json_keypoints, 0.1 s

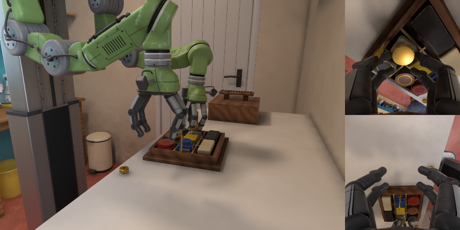R 534 -252 149, 0 0 -100, -100 -6 0, 61, tips 19 -38 146, 18 38 147, -18 37 147, -18 -38 146. L 519 57 70, -8 -7 -99, 71 -70 0, 41, tips 19 30 147, 18 -27 147, -18 -24 146, -18 24 147. Base. Camera 763 -740 333, -36 90 -26, 93 37 0
{"right": {"points": [534.1, -251.6, 269.3, 574.6, -249.5, 149.4, 494.1, -254.4, 149.2], "thumb": [18.5, -38.2, 146.4], "index": [18.4, 38.4, 146.6], "middle": [-18.4, 37.4, 146.7], "ring": [-18.4, -37.9, 146.3]}, "left": {"points": [527.7, 65.1, 189.0, 540.5, 35.2, 69.5, 496.9, 78.0, 69.8], "thumb": [18.6, 29.9, 146.7], "index": [18.4, -27.2, 146.7], "middle": [-18.4, -24.3, 146.5], "ring": [-18.4, 24.4, 146.6]}, "base": [0.0, 0.0, 0.000]}

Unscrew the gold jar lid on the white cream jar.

{"right": {"points": [534.2, -251.6, 269.2, 574.3, -249.5, 149.3, 494.6, -254.4, 149.1], "thumb": [18.3, -38.7, 146.4], "index": [18.4, 38.2, 146.5], "middle": [-18.4, 37.5, 146.2], "ring": [-18.4, -37.3, 146.1]}, "left": {"points": [527.9, 65.1, 189.0, 541.2, 34.7, 69.5, 496.6, 78.4, 69.8], "thumb": [18.7, 29.8, 146.6], "index": [18.4, -28.9, 146.6], "middle": [-18.4, -19.3, 146.5], "ring": [-18.4, 19.4, 146.6]}, "base": [-0.1, 0.0, 0.000]}
